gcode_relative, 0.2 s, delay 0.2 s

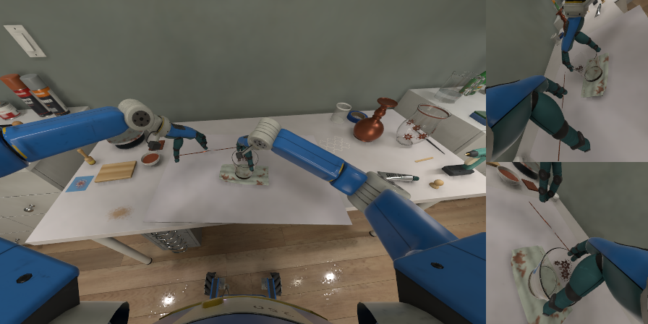R 589 -7 106, 0 0 -100, 91 41 0, 96, tips 15 -14 122, 21 107 123, 4 103 125. L 570 197 156, 0 0 -100, -63 78 0, 96, tips 15 12 123, 21 -104 125, 4 -106 125. Base. Head 0 48. Camera 133 1 591, 67 0 -74, 0 -100 0

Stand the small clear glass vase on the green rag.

T1 G91 G1 X0.0 Y0.0 Z-0.4 A0.0 B0.0 C0.0 S89.5
T1 M100 (thumb) 0.5 -4.6 0.0
T1 M100 (index) 0.9 2.2 -0.2
T1 M100 (middle) 0.1 1.0 0.5
